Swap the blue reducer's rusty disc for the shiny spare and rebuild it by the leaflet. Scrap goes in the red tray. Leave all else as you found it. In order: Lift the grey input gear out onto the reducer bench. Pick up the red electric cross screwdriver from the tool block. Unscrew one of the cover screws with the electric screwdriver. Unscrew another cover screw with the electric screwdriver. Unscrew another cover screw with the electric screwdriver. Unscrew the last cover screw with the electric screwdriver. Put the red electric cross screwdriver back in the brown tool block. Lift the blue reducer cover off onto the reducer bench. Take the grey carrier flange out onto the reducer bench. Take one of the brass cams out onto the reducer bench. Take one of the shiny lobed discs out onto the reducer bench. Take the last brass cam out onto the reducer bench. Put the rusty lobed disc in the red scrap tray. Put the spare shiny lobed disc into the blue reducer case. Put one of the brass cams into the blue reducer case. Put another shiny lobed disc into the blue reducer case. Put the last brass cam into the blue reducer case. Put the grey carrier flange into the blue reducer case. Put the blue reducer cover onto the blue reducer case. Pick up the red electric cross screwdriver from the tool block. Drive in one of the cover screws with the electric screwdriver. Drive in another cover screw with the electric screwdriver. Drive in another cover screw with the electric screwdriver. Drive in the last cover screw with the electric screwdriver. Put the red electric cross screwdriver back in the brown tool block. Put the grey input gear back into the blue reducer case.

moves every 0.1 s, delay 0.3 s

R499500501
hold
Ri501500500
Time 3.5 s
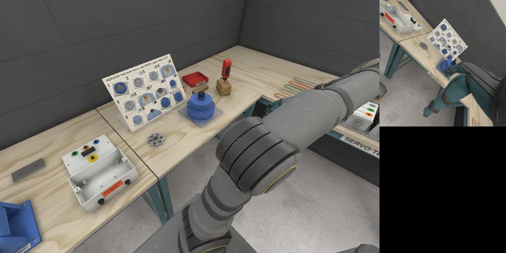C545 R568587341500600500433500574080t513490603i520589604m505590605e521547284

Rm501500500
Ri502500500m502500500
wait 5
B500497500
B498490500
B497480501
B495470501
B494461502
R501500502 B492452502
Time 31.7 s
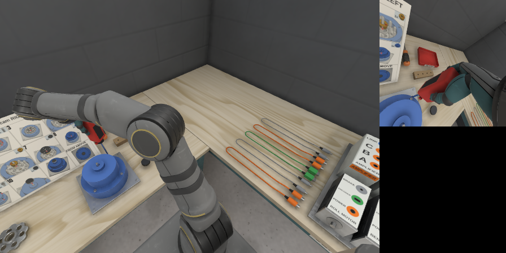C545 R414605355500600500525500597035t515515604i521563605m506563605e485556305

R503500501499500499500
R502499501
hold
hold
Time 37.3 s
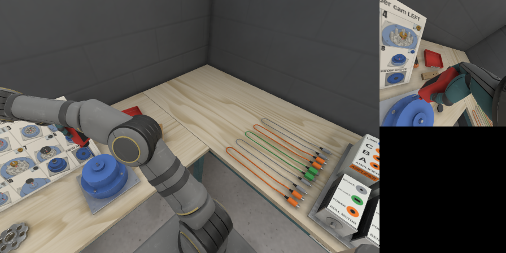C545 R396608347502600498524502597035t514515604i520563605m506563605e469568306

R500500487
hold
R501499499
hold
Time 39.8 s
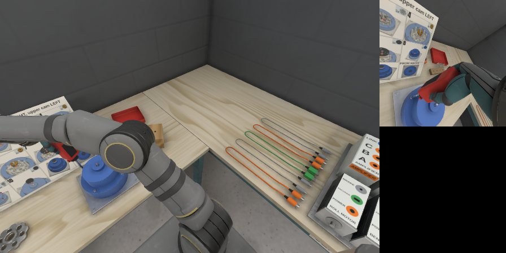C545 R395608338500600499525501597035t516515604i520563605m506562604e469565305

hold
hold
hold
hold
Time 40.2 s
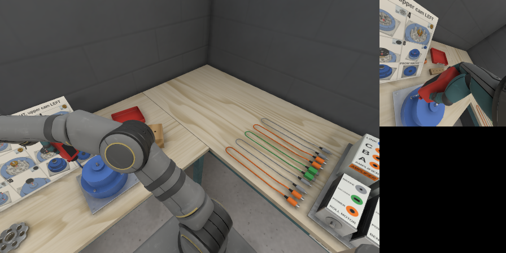C545 R395608339500600499525501597035t516515604i520563605m506562604e469565304

hold
hold
hold
hold
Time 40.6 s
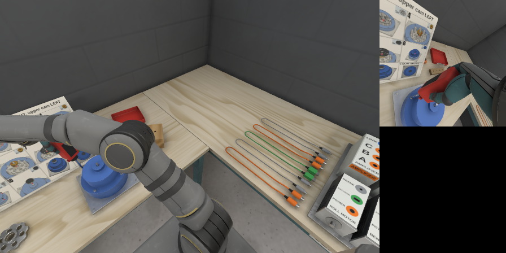C545 R395608339500600499525501597035t516515604i520563605m506562604e469565304

hold
hold
hold
hold
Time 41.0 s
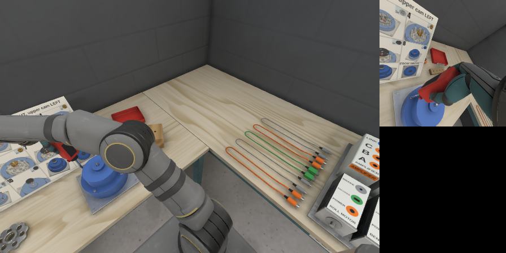C545 R395608338500600499525501597035t516515604i519563605m506562604e469565304

hold
hold
hold
hold
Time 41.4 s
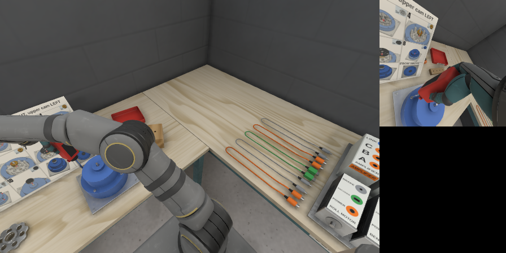C545 R395608338500600499525501597035t516515604i519563605m506562604e469565305

hold
hold
R499505501
R499501501
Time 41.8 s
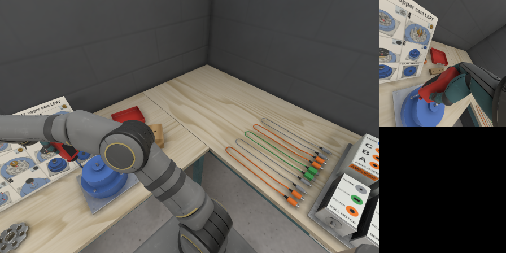C545 R395608338500600499525501597035t516515604i519563605m506562604e469565305

R499498501
R499495501
R496495501
R493495501
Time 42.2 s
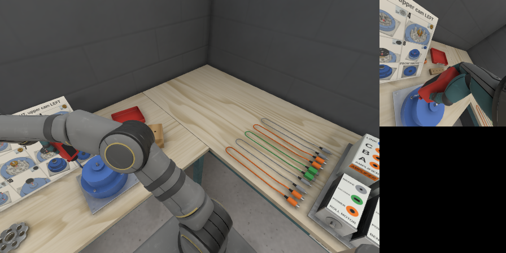C545 R395608338500600498525501597035t516515604i520563605m506562604e469565304

R491496501
R491495500
R496494496
R502494490
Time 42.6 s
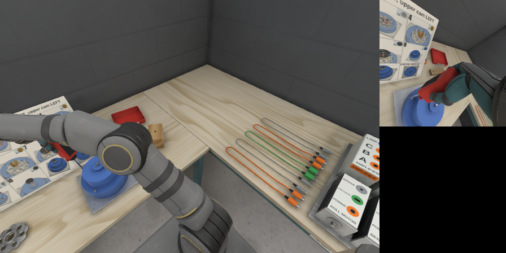C545 R394606338501600498525502597035t515515604i520563605m506563605e468566304

R510494478
R518494468
R527495460
R534496459
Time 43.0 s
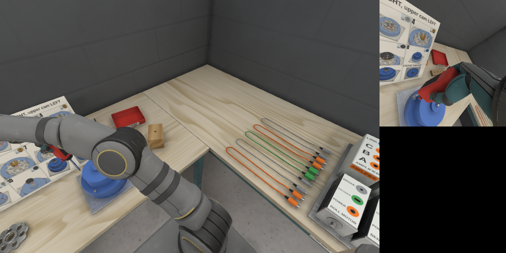C545 R388609334501600498523502597035t515515604i520563605m506563605e462572301

R540498467e538471488
R541500478
R535502490
R526502496
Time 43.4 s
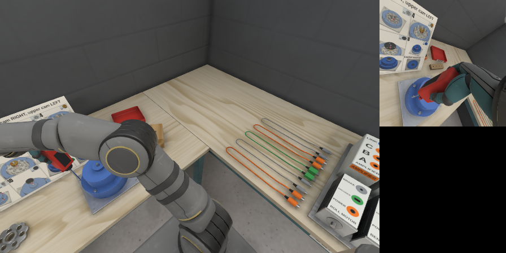C545 R396608322500600499523501597035t515515604i520563605m506563605e471563298

R514501499
hold
hold
R501498501
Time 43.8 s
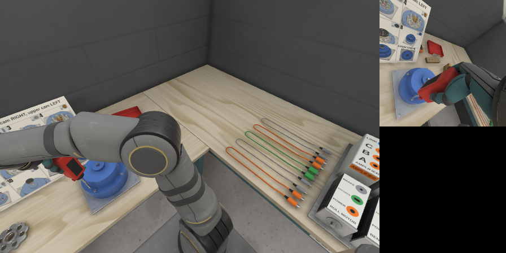C545 R411605319500600499524501597035t515515604i520563605m506563605e486552295

hold
R501499501
R501502501500501500500
R501506501
R501508501
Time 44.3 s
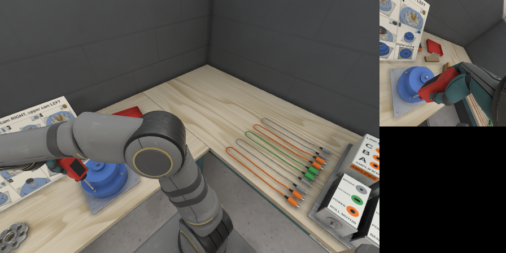C545 R413605318501600498525502597035t515515604i520563605m506563605e487551294

R501508501
R501507501
R501507501
R501506501
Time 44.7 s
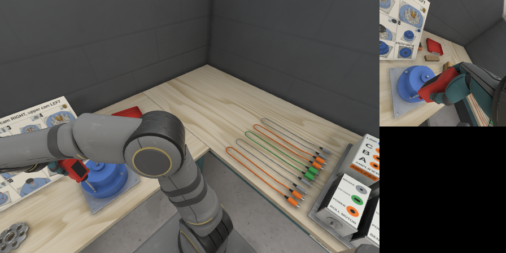C545 R413607319501600498525501597035t515515604i520563605m506563605e487551294

R500506501500500500500
R500506501
hold
hold
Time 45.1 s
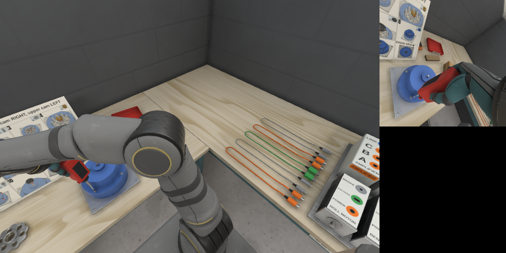C545 R413609319500600499525501597035t515515604i520563605m506563605e486551294

hold
hold
hold
Rt503536487
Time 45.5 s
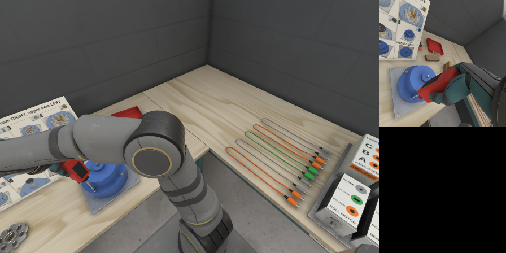C545 R413609319500600499525501597035t515515604i520563605m506563605e486551294

hold
hold
hold
hold
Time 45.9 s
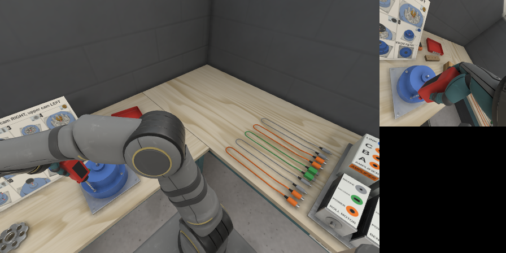C545 R413608319500600499525501597035t516515604i520563605m506563605e486551294

hold
Rt500536487
hold
hold
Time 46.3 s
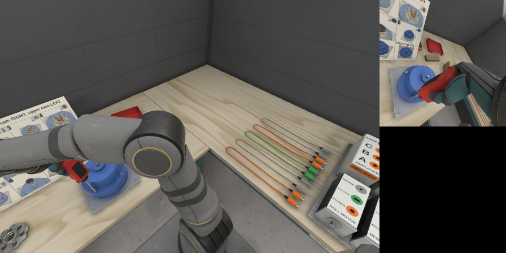C545 R413608319500600499525501597035t517515604i519563605m506562604e486551294

hold
hold
hold
hold
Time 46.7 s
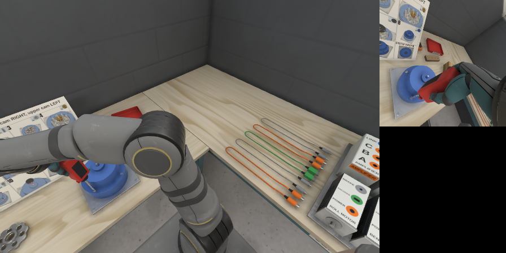C545 R413608319500600499525501597035t515515604i519563605m506562604e486551294

hold
hold
hold
hold
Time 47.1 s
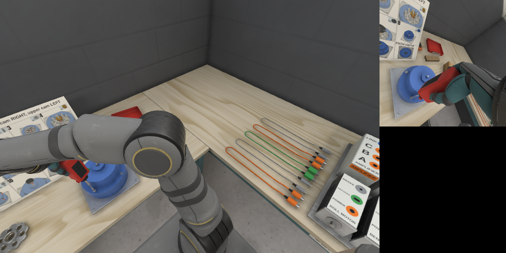C545 R412608319500600499525501597035t515515604i519563605m506562604e486551294

hold
R500505501
R500501501
R500497500
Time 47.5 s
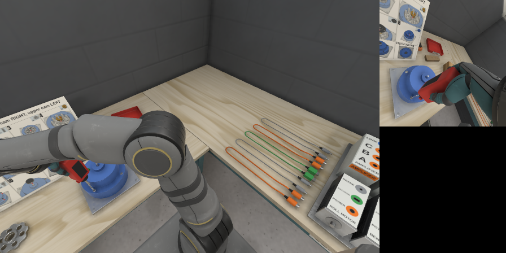C545 R412608319500600499525501597035t515515604i519563605m506563604e486551294

R500494499
R500494496
R500494494
R500496491
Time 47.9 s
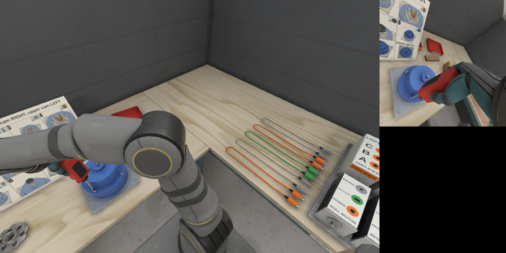C545 R413607318500600498525501597035t515515604i520563605m506563605e487551294

R501496491
R505495495
R512494502
R523493510
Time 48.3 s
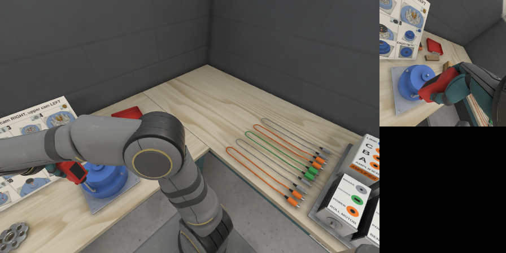C545 R413606316500600499525501597035t515515604i520563605m506563605e487551293

R534494517
R541495526
R543497534
R534499540
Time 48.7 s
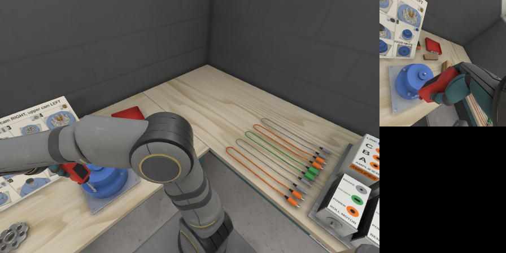C545 R417604317500600499525501597035t515515604i520563605m506563605e490549291

R523501541
R512502535
R505502525
R502500514
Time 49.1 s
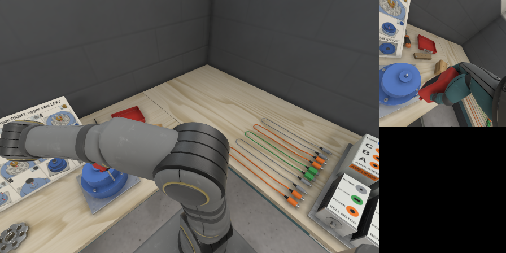C545 R430604328500600498525502597035t514515604i520563605m506563605e501546282

hold
hold
R500499501
hold
